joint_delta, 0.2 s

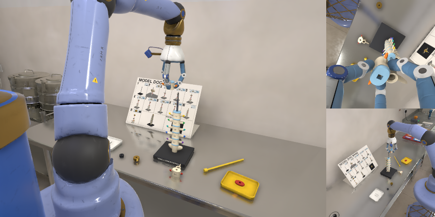R joints -17 22 -50 82 17 84 -13, 486 -150 343, -1 0 -100, 94 -34 -1, 22, tips 0 -20 147, 18 11 146, -15 9 147. Torso joints 530. Base. Camera -270 -190 525, 93 8 -35, 10 -99 4

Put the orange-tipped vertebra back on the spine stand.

R540535508438522531487485t500512495i489492495m512490493
